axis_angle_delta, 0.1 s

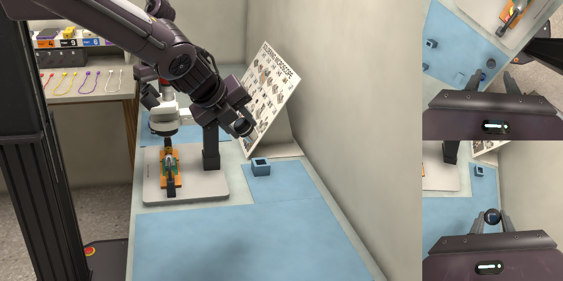R 423 -251 278, 56 35 -75, 80 1 60, 35. L 225 220 153, -1 0 -100, -85 -53 1, 50. Base. Camera 269 -968 655, 10 86 -49, 99 -12 -1

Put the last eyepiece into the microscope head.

right position: 0.0 0.0 0.1; rotation: 0.74 -0.66 -0.14 0.1; gripper: 1.8
left position: -0.5 1.0 -3.7; rotation: -0.23 -0.26 -0.94 1.1
base: 0.0 0.0 0.0
